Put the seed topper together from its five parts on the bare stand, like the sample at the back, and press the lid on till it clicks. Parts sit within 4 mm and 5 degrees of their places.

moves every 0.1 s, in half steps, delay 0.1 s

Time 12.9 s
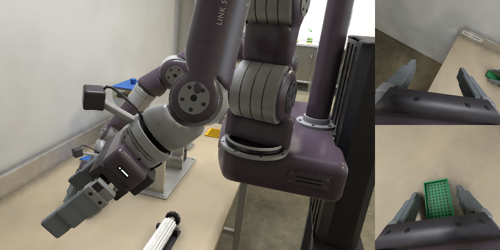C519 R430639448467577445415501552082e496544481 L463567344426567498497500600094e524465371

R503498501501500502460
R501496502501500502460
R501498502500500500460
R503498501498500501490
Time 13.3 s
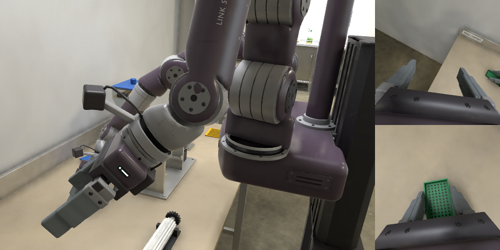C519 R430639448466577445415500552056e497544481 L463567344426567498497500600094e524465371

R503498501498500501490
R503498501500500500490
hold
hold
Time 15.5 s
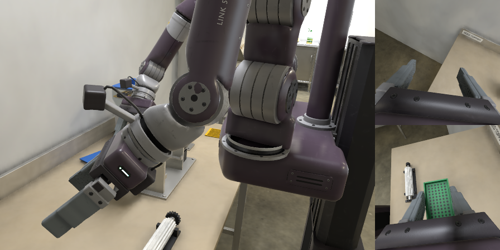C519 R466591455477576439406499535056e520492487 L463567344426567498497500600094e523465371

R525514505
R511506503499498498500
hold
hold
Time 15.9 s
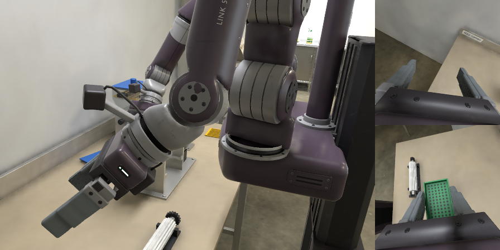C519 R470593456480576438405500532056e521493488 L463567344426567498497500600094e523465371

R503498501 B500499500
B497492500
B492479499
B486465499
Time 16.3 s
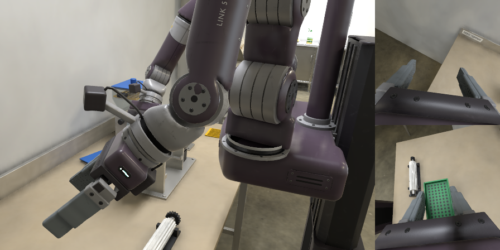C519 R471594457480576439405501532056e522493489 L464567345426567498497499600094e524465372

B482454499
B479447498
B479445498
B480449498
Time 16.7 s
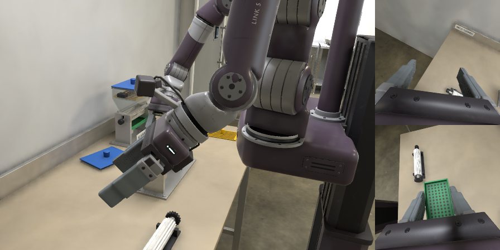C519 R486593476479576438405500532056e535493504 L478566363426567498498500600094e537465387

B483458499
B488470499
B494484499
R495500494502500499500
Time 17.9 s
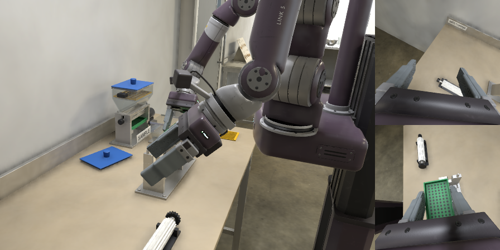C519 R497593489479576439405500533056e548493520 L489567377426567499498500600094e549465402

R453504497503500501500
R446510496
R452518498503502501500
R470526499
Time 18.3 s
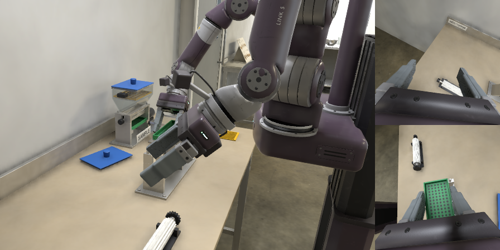C519 R488595487480577440405500532056e543495519 L489567376426567499498500600094e549465402

R491530500
R503530501
R503528501
R503526501501500502500
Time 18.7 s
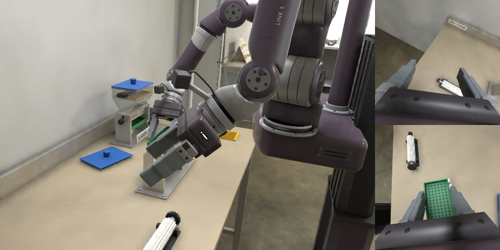C519 R485602487479577440406500533056e539501519 L489567376426567499498500600094e549465402

R501522502
R501524502
R503530501
R503536501
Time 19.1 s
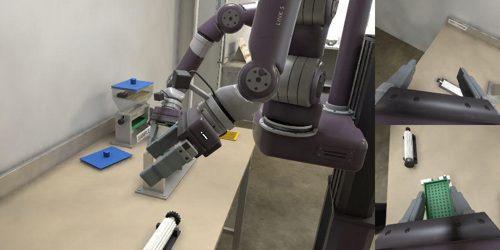C519 R485607487479577440406499533056e537505519 L489567376426567499498500600094e549465402

R503540501
R503540501
R503538501
R503536501
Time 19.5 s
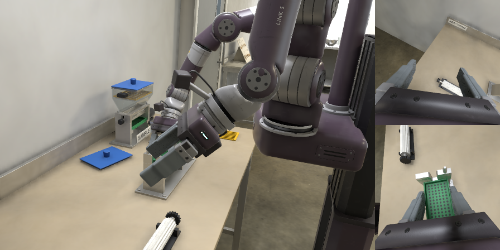C519 R485616487479577440406500533056e535512519 L489567376426567499498500600094e549465402

R503534501
R503530501
R503522501
R501510502
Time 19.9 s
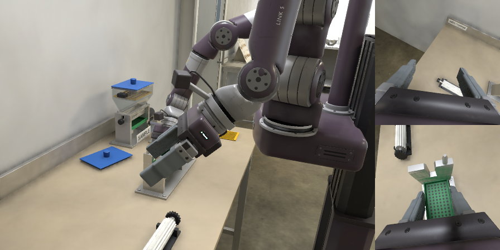C519 R485623487479577440406499533056e533519519 L489567376426567499498500600094e549465402

hold
hold
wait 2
R503498501500500500520
R503500501
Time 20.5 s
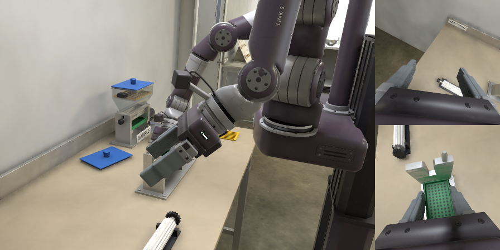C519 R485624487479577440406499533056e533520519 L489567376426567499498500600094e549465402

hold
hold
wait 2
R501476502
R501450502
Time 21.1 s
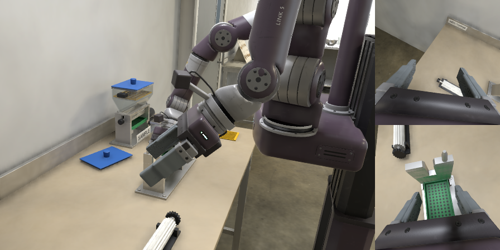C519 R485624487479577441406500533076e533520519 L489567376426567499498500600094e549465402

R503422501
R504404498
R503398485
R504410464498498501500
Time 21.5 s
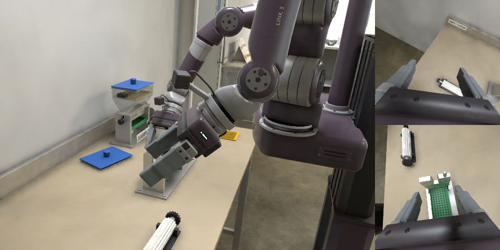C519 R485607487478577441406499534076e536508519 L489567376426567499498500600094e549465402

R508444433
R513478406496498500497
R514502392496498500500
R512512391496498502500
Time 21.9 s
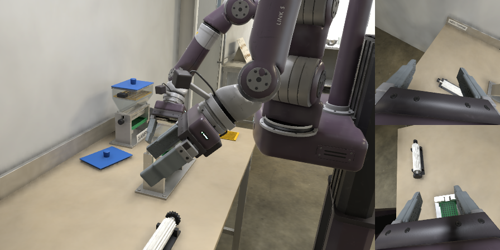C519 R487598471478576439406499533073e541499512 L489567376426567499498500600094e549465402

R513522393496500502500
R513528397495500503500
R515534398
R513536397495498503497
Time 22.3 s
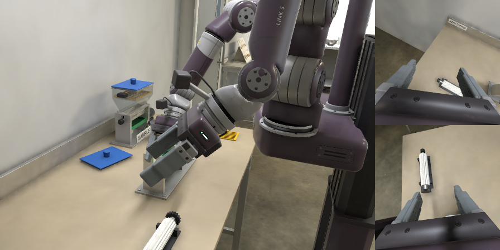C519 R489604446478575437405499532073e541505496 L489567376426567499498500600094e549465402

R513538397
R512540400495500503500
R512536404
R511532411496500502500
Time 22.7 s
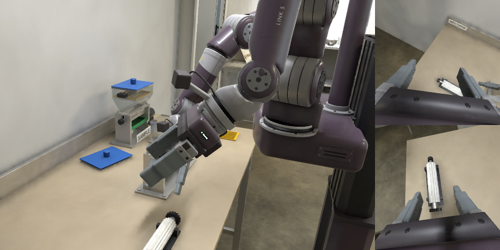C519 R492613425478573435405500531070e542516484 L489567376426567499498500600094e549465403

R509524430496500502500
R507516452496500502497
R503506476
hold
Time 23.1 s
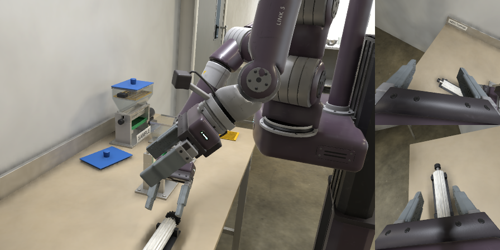C519 R493616414478572434405500531067e542521478 L489567376426567499498500600094e549465403

hold
hold
hold
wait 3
R501500502
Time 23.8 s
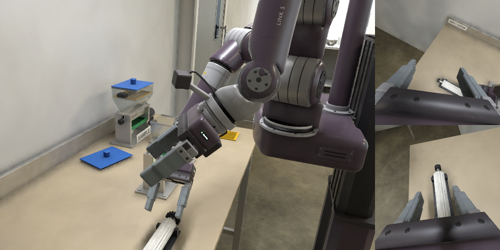C519 R493616413478572434405499531067e542522478 L489567376426567499498500600094e549465402

hold
hold
hold
R496514493
R491532482499502498500
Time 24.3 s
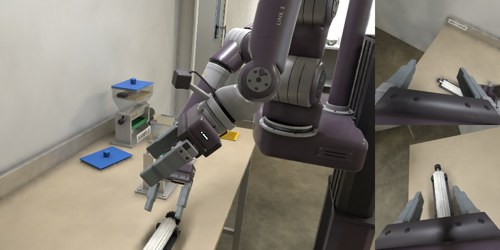C519 R492618413478572434405499531067e542523477 L489567376426567499498500600094e549465402

R485552471497504499500
R482558469
R487556475
R491544482
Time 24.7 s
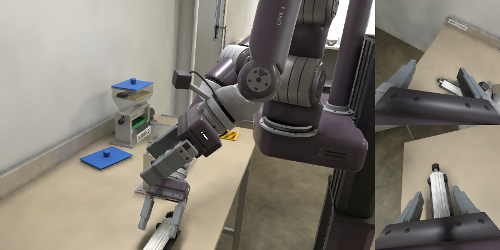C519 R489628407478571434405501533067e540533474 L489567376426567499498500600094e549465403

R496536488
R497528490
R500516496500502500500
hold
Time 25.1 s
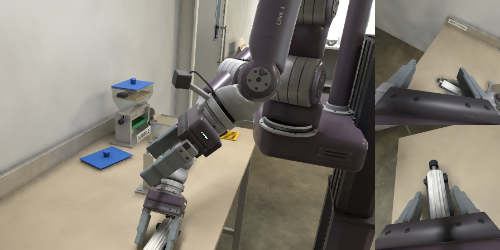C519 R488635404477571434406501533067e539542472 L489567376426567499498500600094e549465403

hold
R501498502498500501460
R501498502500500500460
R503500501500500500460
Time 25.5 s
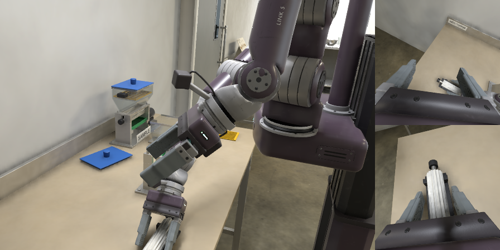C519 R488635404477571433406501533047e539543472 L489567376426567499498500600094e549465403

R503500501500500500461
hold
hold
R501476502
R501450502
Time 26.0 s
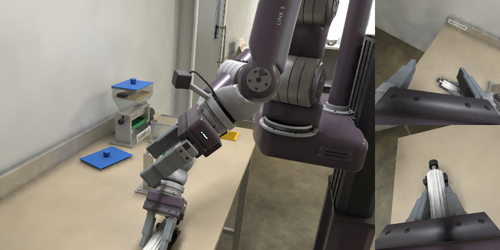C519 R488635404477571434406501533039e539542472 L489567376426567499498500600094e549465403

R501416502
R504400512
R507396535
R509408558
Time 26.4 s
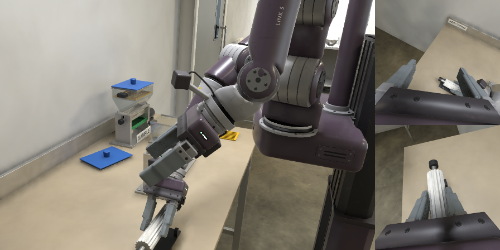C519 R488622405477571434406500534039e540530473 L489567376426567499498500600094e549465403

R513422579
R513432588500498500500
R514438594
R514442594
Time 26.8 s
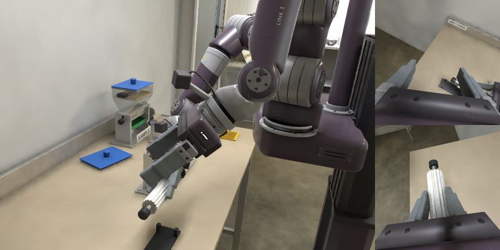C519 R490605420476571434406500534039e543512483 L489567376426567499498500600094e549465402

R513444596
R514450598502498499500
R513454601
R515460605
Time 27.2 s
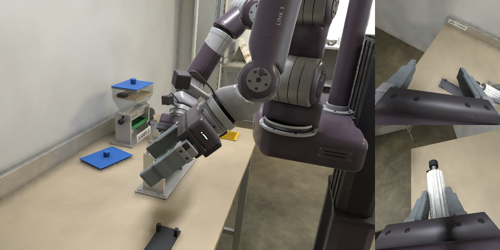C519 R493594440477571434406500533039e547499495 L489567376426567499498500600094e549465402

R516470606
R515480609
R515492609
R514502607
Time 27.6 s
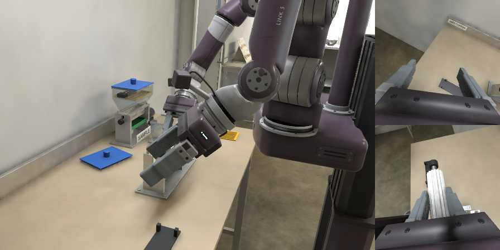C519 R496588463477571434406500533039e550492507 L489567376426567499498500600094e549465402

R514514603502498499500
R512524595
R509532565
R506532533
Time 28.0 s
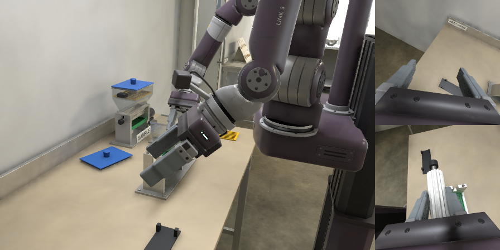C519 R498591484478572434405500532039e549492519 L489567376426567499498500600094e549465402

R505520513
hold
hold
hold
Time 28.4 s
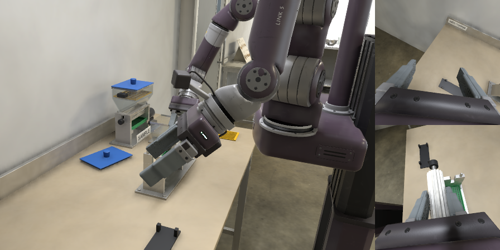C519 R498596488478572434405500532039e548496521 L489567376426567499498500600094e549465402

R480498510
R458500519498502501500
R447506525
R449512524
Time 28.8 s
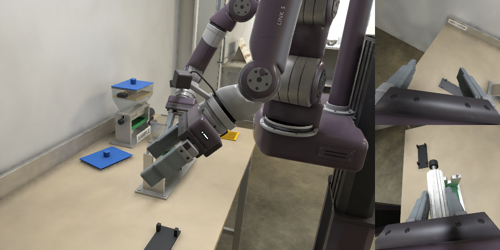C519 R493596490478572434405500532039e543499523 L489567376426567499498500600094e549465402

R467520515500502500500
R489524505
R503524501
R505520502
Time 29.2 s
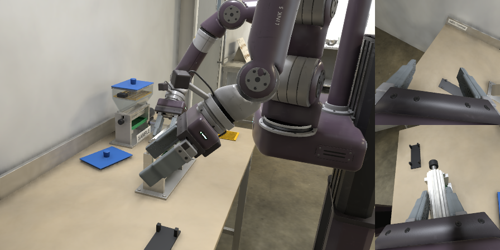C519 R487601493478571434406501533039e540503524 L488567376426567499498500600094e549465402

R504518503
R504516503
R503514501
R503514501
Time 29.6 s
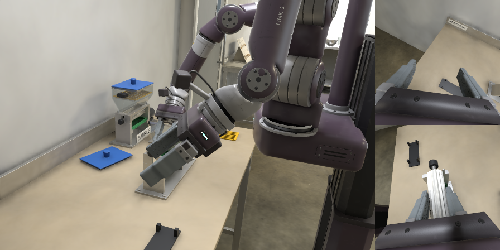C519 R487605493477571434406500533039e538507524 L489567376426567499498500600094e549465402

R503514501
R503514501
R503514501
R503514501
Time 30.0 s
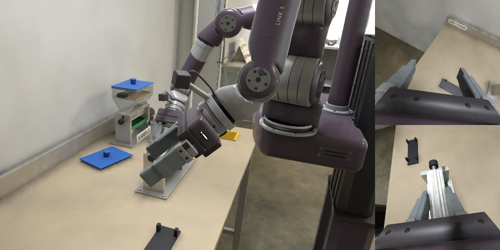C519 R487609493477571434406501533039e537510525 L489567376426567499498500600094e549465402

R503514501
R503514501
R503514501
R504512503
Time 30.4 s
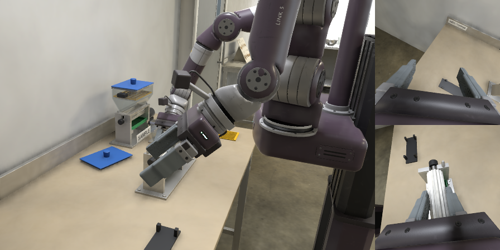C519 R487613492477571434406500533039e536513525 L489567376426567499498500600094e549465402

R502506504
hold
R503498501
hold
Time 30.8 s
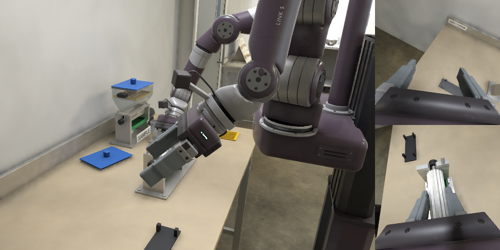C519 R487615493477571434406500533039e536514525 L489567376426567499498500600094e549465402

hold
hold
R503498501500500500521
hold
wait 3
